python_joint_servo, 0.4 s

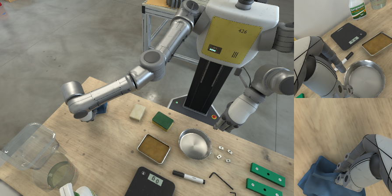R joints 85 13 111 39 -96 -84 -67, 658 -497 38, -59 -37 -72, 62 36 -70, 0, tips 17 42 135, 26 56 136, 7 56 135, -11 52 132. L joints 100 63 -85 118 -107 57 -104, 550 71 194, -3 -17 -99, -98 21 0, 17, tips 15 -28 134, 16 -74 136, 7 -47 80, -11 -43 71. Torso joints 737. Camera 948 -49 759, -54 -26 -80, -44 90 1
right.servo_j([1.478, 0.231, 1.942, 0.682, -1.681, -1.472, -1.176])
right.gripper.move(0.000)
right.move_thumb(0.017, 0.042, 0.135)
right.move_index(0.026, 0.056, 0.136)
right.move_middle(0.007, 0.056, 0.135)
right.move_ring(-0.011, 0.052, 0.132)
left.servo_j([1.742, 1.101, -1.489, 2.053, -1.860, 1.000, -1.814])
left.gripper.move(0.017)
left.move_thumb(0.015, -0.028, 0.134)
left.move_index(0.016, -0.074, 0.136)
left.move_middle(0.007, -0.047, 0.080)
left.move_ring(-0.011, -0.043, 0.071)
torso.move(0.737)

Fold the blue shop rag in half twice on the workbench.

right.servo_j([1.471, 0.239, 1.940, 0.655, -1.683, -1.477, -1.160])
right.move_thumb(0.022, 0.078, 0.117)
right.move_index(0.020, 0.035, 0.126)
right.move_middle(0.006, 0.045, 0.130)
right.move_ring(-0.011, 0.052, 0.131)
left.servo_j([1.742, 1.100, -1.489, 2.053, -1.860, 1.000, -1.814])
left.move_index(0.016, -0.073, 0.136)
left.move_ring(-0.011, -0.043, 0.072)
